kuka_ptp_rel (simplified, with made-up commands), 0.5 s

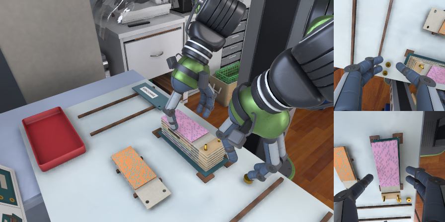R joints -50 14 87 -31 -74 -129, 459 138 101, 0 0 -100, -100 -1 0, 71, tips 0 -45 146, 12 44 147, -12 44 146. L joints 23 6 100 42 -110 90, 479 315 117, 0 0 -100, 18 -98 0, 28, tips 0 23 145, 12 -22 146, -12 -22 146. Torso joints 663. Base. Camera 749 465 446, -46 -66 -60, -81 59 -3

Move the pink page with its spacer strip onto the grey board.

R: PTP_REL {A1 -0.41, A2 0.99, A3 -2.57, A4 -0.41, A5 0.97, A6 1.15}
R: GRIP(71.8)
L: GRIP(28.2)
